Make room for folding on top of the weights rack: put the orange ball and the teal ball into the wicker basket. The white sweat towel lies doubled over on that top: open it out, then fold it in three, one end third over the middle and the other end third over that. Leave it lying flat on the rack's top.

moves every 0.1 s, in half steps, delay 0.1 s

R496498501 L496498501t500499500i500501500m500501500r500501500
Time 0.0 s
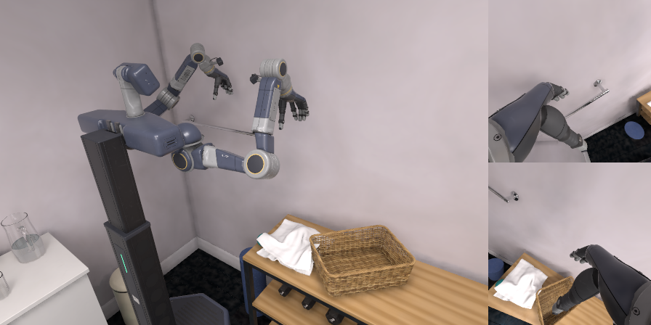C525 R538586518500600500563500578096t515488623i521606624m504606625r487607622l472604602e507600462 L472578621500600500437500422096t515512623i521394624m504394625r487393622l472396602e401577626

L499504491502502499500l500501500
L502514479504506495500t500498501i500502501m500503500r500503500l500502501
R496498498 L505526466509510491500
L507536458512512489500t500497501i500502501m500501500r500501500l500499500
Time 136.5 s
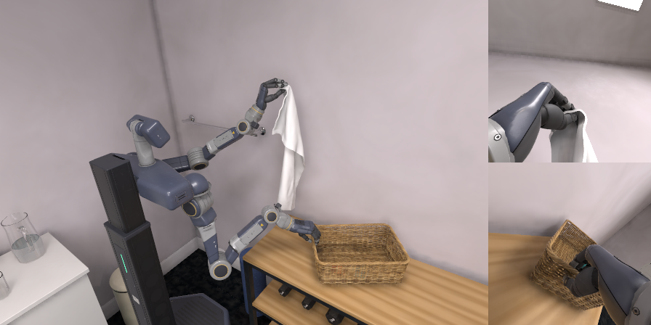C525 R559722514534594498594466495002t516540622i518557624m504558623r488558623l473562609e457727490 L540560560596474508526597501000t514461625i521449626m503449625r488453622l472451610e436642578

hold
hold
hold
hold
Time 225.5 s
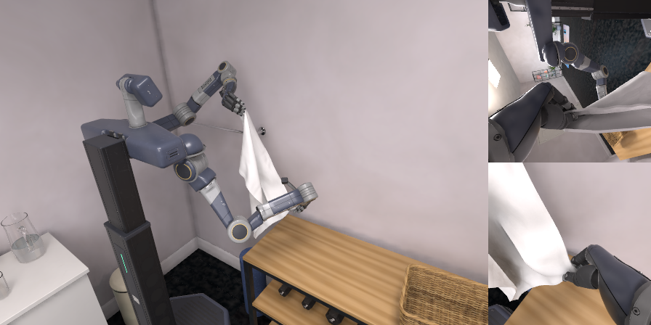C525 R545694538460589523551501586000t517544625i524557627m504551625r488547622l472549609e485673480 L495585563566560454563490577000t516459625i522448626m503451625r488453622l472451610e421595610

R550458464488504479500 L508502504499488498500
R552458462486506478500 L511506505498488497500
R553460461485506479500 L514510505496488498500
R555462460485504479500 L514514505496488498500e495510511
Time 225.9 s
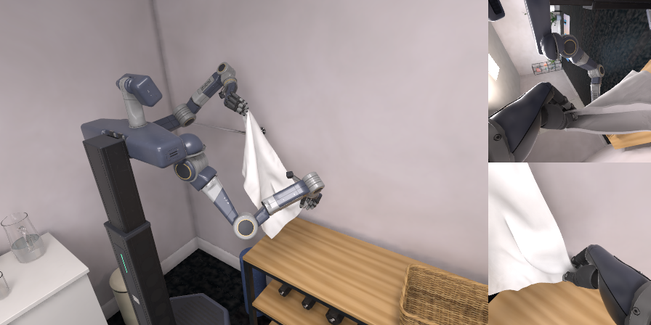C525 R556686531474595516554501584000t517544625i524557627m504551625r488547622l472549609e491666477 L498586564570558459557491582000t516459625i522448626m503451625r488453622l472451610e421598612

R555462457485504479500 L515518504496488498500
R557460459485506479500e528460484 L516522505496488498500
R558458461484506477500 L516526505498488497500
R558458461484504477500 L516528505498488497500
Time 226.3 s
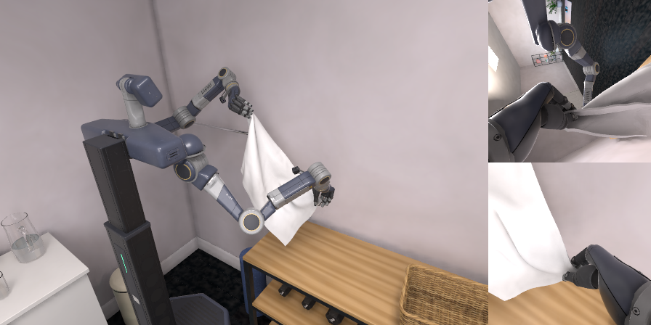C525 R572677521492600504558502581000t517544625i524557627m504551625r488547622l472549609e497658474 L503592565575556464548492588000t516459625i522448626m503451625r488453622l472451610e419602615

R557460459485504479500 L516528505497488500500
R555460460485504479500 L517530503497488500500
R553460461486506478500 L516530501498488497500
R550458464485506476500 L517530503498488497500
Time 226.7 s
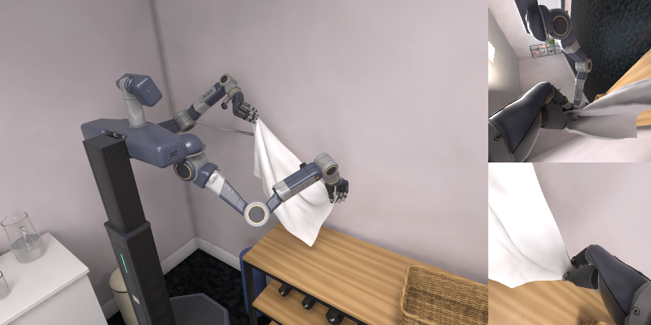C525 R585669512508599493561501579000t517545625i524557627m504551625r488547622l472549609e502651472 L508599566578555470539493592000t516459625i522448626m503451625r488453622l472451610e419608617

R547458463485504479500 L515530504496488498500
R544460468485504479500e517466493 L514528502496488498500
R542462469486504481500 L514528499496490498500
R540460471487502482500 L514530499499490498500
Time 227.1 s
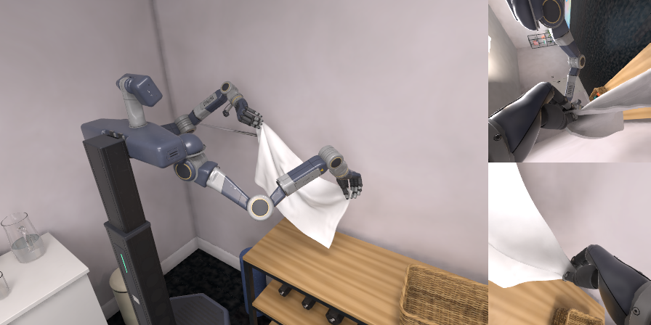C525 R597660504522596481564501577000t517545625i524557627m504551625r488547622l472549609e505644471 L513605567581553476531496595000t516459625i522448626m503451625r488453622l472451610e418613618

R539458472485500483500 L513532501499490498500e497516502
R537458473485500483500e514468502 L513532501499492498500
R536460474487500482500 L510532500499492498500e500520500
R533464474487500485500 L512534499497492500500
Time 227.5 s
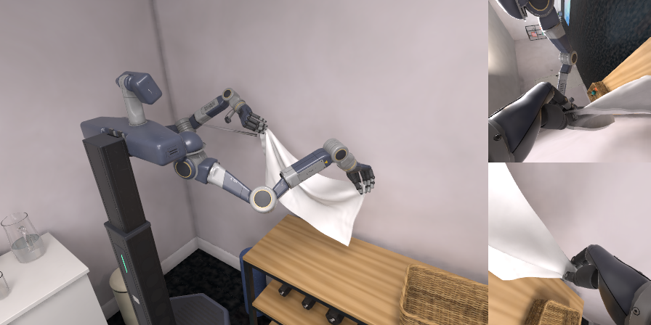C525 R605653498532591473564501577000t517545625i524557627m504551625r488547622l472549609e508637471 L516612567583553480526496597000t516459625i522448626m503451625r488453622l472451610e417618618

R534456475487500485500 L513526501496492498500
R531462478488500484500 L510532500499492498500
R528460477488500484500 L510530500499492498500
R527462476489500485500 L511530502499494498500
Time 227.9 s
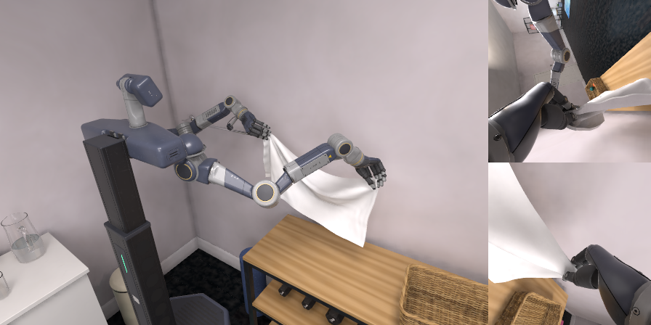C525 R615643492543582463564501577000t517545625i524557627m504551625r488547622l472549609e510631472 L520620568584552485519498598000t516459625i522448626m503451625r488453622l472451610e417623618

R526466478489498485500 L512530499499494498500e500514497
R524468482489500488500 L509530499499492498500
R521468485489500488500 L507528500497494500500
R519466486491500487500 L507526500497494500500
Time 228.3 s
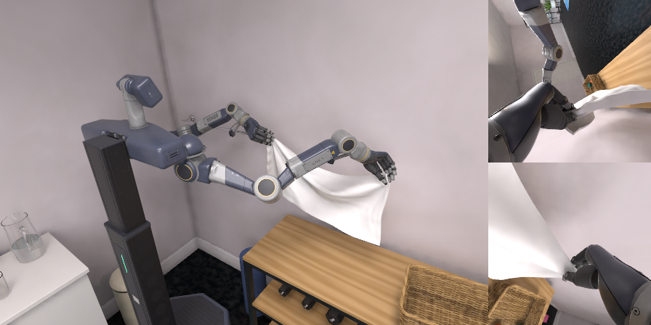C525 R621636488551575457564501577000t517545625i524557627m504551625r488547622l472549609e512627473 L523627568585551488514499599000t516459625i522448626m503451625r488453622l472451610e417626618

R517468485491500487500 L506528498499494498500
R515468487491500487500 L505526496499494498500
R513474488492500489500 L503526498499494498500
R512476489493500490500 L504524499
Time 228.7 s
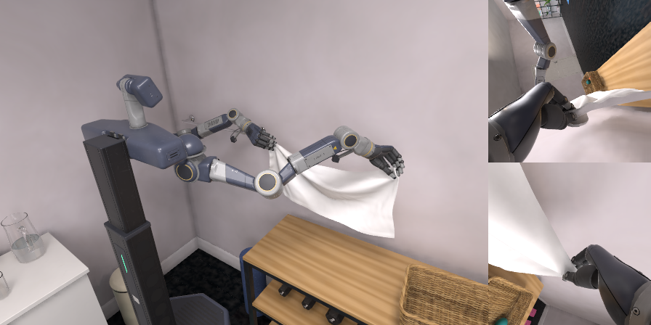C525 R626630485557567453564500577000t517545625i524557627m504551625r488547622l472549609e513624474 L525633568586550492510500600000t516460625i522448626m503451625r488453622l472451610e416631617

R510476490494500492500 L502522499499496498500
R504484495495500494500 L499512498
hold
R494498499500500500500
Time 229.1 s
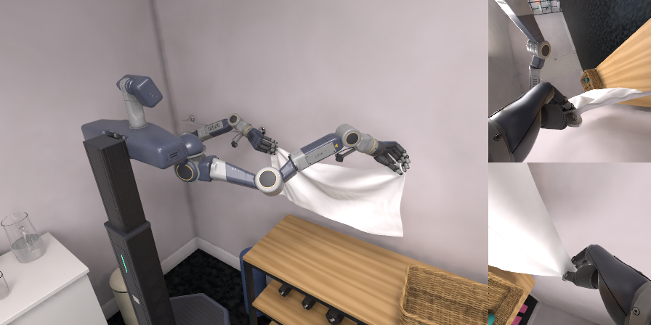C525 R628627483560563451564500577000t517545625i524557627m504551625r488547622l472549609e513623474 L526636568587550493508500600000t516460625i522448626m503451625r488453622l472451610e416633617

hold
hold
hold
hold
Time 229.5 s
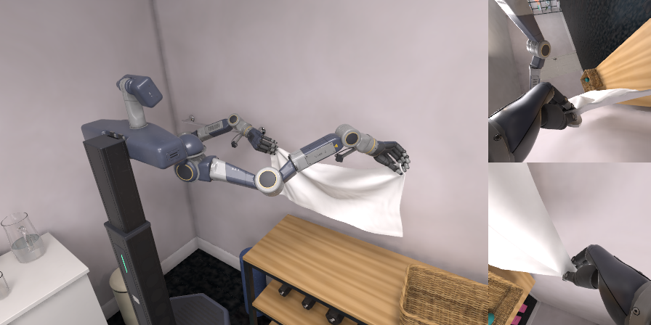C525 R628627483559564451564500577000t517545625i524557627m504551625r488547622l472549609e513623475 L526636568587550493508500600000t516460625i522448626m503451625r488453622l472451610e416633617

L496498501
L497496502
hold
L497498500
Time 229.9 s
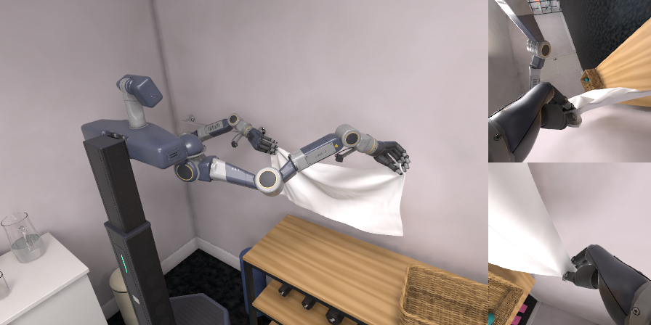C525 R628627483559564451564500577000t517545625i524557627m504551625r488547622l472549609e513623475 L526636568587550493508500600000t516460625i522448626m503451625r488453622l472451610e416633617

hold
hold
hold
hold
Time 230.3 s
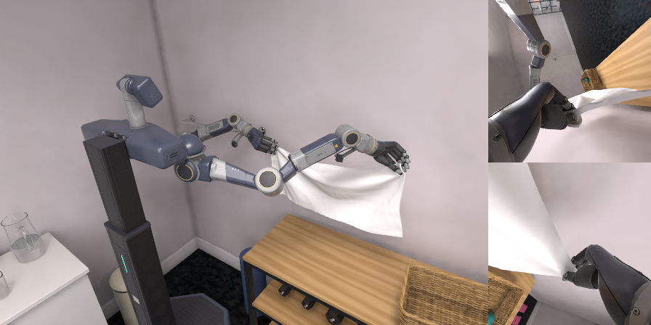C525 R628627483559564451564500577000t517545625i524557627m504551625r488547622l472549609e513623475 L527636568587550493508500600000t516460625i522448626m503451625r488453622l472451610e416633616

R496496501
hold
hold
hold
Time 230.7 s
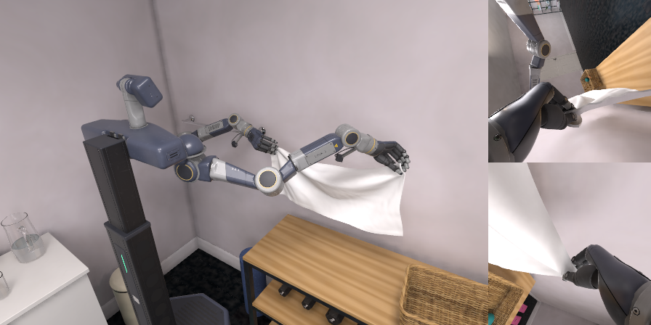C525 R628627483559564451564500577000t517545625i524557627m504551625r488547622l472549609e513623475 L526636568587550493508500600000t516460625i522448626m503451625r488453622l472451610e416633616

hold
hold
hold
hold
R494502499 L494502499
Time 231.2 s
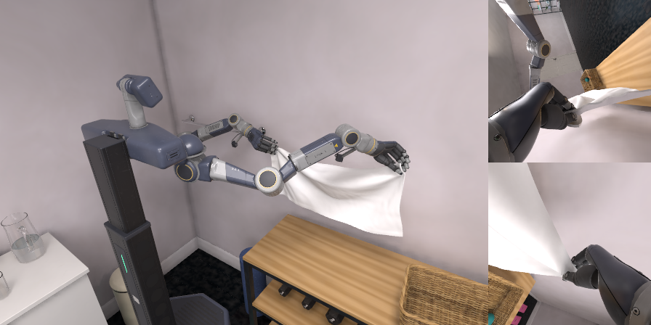C525 R628627483559564451564500577000t517545625i524557627m504551625r488547622l472549609e513623475 L526636568587550493508500600000t516460625i522448626m503451625r488453622l472451610e416633616

R494512499e501508502 L494514499e502508499
R494526499e501522502 L497528500e502520499
R496540501e501534502 L497540500e503534498
R497542500e502538503 L497540500e503540498
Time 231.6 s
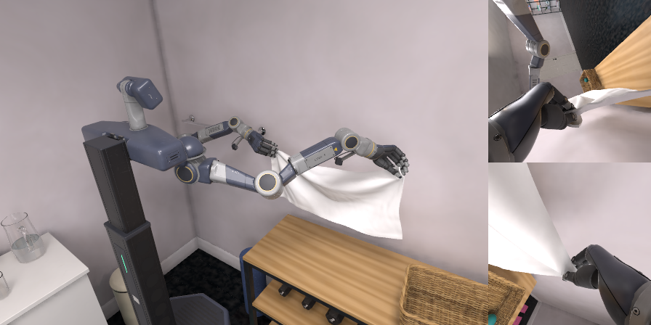C525 R628635483559564451564500577000t517545625i524557627m504551625r488547622l472549609e513628474 L526644568586550493508500600000t516460625i522448626m503451625r488453622l472451610e416637617

R497540500e504540505 L496540501e503542498
R496536501e502538506 L496538501e503540498
R496532501e504534505 L494534499e503536498
R494532499e504534505 L494534499e503536498
